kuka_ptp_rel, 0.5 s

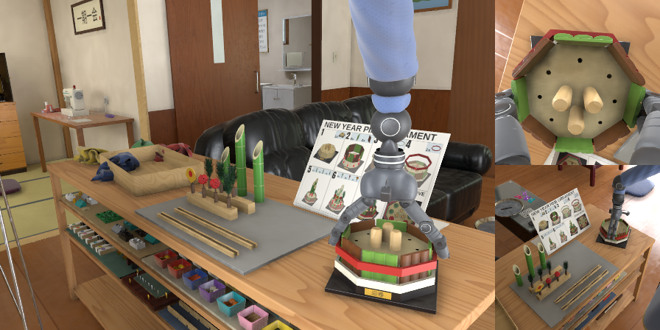R joints 82 54 -123 79 -51 1 6, 735 -576 74, 0 -1 -100, -36 93 -1, 152, tips 0 -110 165, 15 109 166, -15 109 167. Torso joints 932. Camera -20 -967 476, 66 71 -25, 73 -69 -4

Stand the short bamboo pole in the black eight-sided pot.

PTP_REL {A1 0.05, A2 0.05, A3 0.01, A4 0.14, A5 -0.05, A6 -0.07, A7 0.06}
GRIP(151.8)
SET_thumb({thumb_x 0.0, thumb_y -8.0, thumb_z -6.9})
SET_index({index_x 0.0, index_y 7.7, index_z -4.6})
SET_middle({middle_x 0.0, middle_y 7.8, middle_z -4.6})
